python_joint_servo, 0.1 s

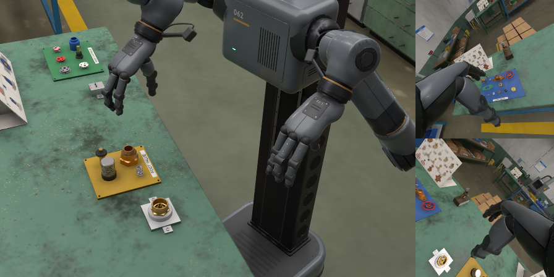R joints 99 46 -63 91 -108 89 -115, 555 30 418, 0 0 -100, 100 0 0, 82, tips 17 -2 124, 28 95 125, 6 96 125, -13 40 67. L joints 14 64 31 128 71 -109 26, 452 406 430, 0 0 -100, -100 0 0, 96, tips 17 13 122, 29 -106 123, 6 -107 125, -18 -107 121. Torso joints 703. Base. Camera 1121 857 1106, -54 -56 -63, -73 68 2
right.servo_j([1.721, 0.803, -1.107, 1.591, -1.887, 1.560, -2.005])
right.gripper.move(0.082)
right.move_thumb(0.017, -0.002, 0.124)
right.move_index(0.028, 0.095, 0.125)
right.move_middle(0.006, 0.096, 0.125)
right.move_ring(-0.013, 0.040, 0.067)
left.servo_j([0.245, 1.108, 0.541, 2.242, 1.247, -1.909, 0.460])
left.gripper.move(0.096)
left.move_thumb(0.017, 0.013, 0.122)
left.move_index(0.029, -0.106, 0.123)
left.move_middle(0.006, -0.107, 0.125)
left.move_ring(-0.018, -0.107, 0.121)
torso.move(0.703)
base.move(0.000, 0.000, 0.000)

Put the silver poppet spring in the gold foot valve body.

right.servo_j([1.639, 0.894, -1.128, 1.752, -1.915, 1.520, -1.940])
right.gripper.move(0.061)
right.move_thumb(0.017, 0.010, 0.124)
right.move_index(0.027, 0.084, 0.125)
right.move_middle(0.006, 0.084, 0.125)
right.move_ring(-0.013, 0.040, 0.066)
base.move(0.000, 0.000, -0.001)
